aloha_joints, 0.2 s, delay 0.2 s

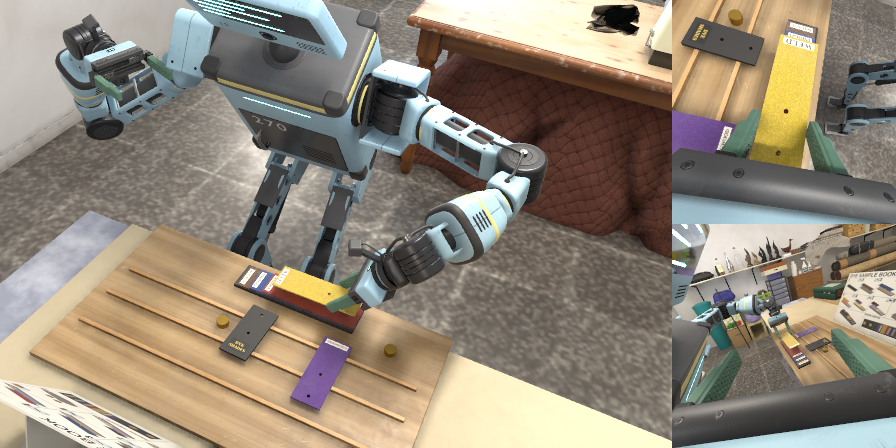R joints 62 45 21 138 -67 69 -5, 381 -208 1080, 34 94 -7, 94 -34 -4, 110. L joints 138 70 -108 99 -50 67 -72, 511 307 830, 1 -63 -77, -100 0 -1, 57. Torso joints 271. Camera 1271 534 1723, -71 -23 -67, -38 92 8
[2.402, 1.223, -1.886, 1.725, -0.865, 1.163, -1.260, 0.52, 1.082, 0.790, 0.361, 2.415, -1.163, 1.200, -0.080, 1.00, 0.271]

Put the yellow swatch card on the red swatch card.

[2.374, 1.223, -1.887, 1.719, -0.865, 1.162, -1.302, 0.42, 1.082, 0.790, 0.361, 2.415, -1.162, 1.200, -0.079, 1.00, 0.271]
